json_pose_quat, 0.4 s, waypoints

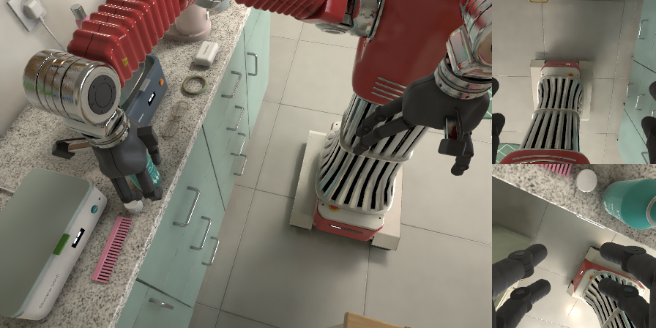R 592 -507 172, -5 0 -100, -90 -44 4, 45, tips 18 -31 147, 18 31 146, -18 31 146, -18 -31 146. L 463 -89 229, 0 0 -100, 0 -100 0, 126, tips 18 74 147, 18 -74 147, -18 -74 147, -18 74 147. Camera 788 -248 661, -47 -17 -87, -27 96 -4
{"right": {"position": [0.592, -0.507, 0.172], "rotation": [0.012, 0.849, -0.528, -0.022], "gripper": 0.045, "thumb": [0.018, -0.031, 0.147], "index": [0.018, 0.031, 0.146], "middle": [-0.018, 0.031, 0.146], "ring": [-0.018, -0.031, 0.146]}, "left": {"position": [0.463, -0.089, 0.229], "rotation": [0.000, -1.000, 0.000, 0.001], "gripper": 0.126, "thumb": [0.018, 0.074, 0.147], "index": [0.018, -0.074, 0.147], "middle": [-0.018, -0.074, 0.147], "ring": [-0.018, 0.074, 0.147]}}

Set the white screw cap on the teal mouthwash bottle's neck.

{"right": {"position": [0.613, -0.531, 0.146], "rotation": [0.012, 0.945, -0.324, -0.027], "gripper": 0.046}}
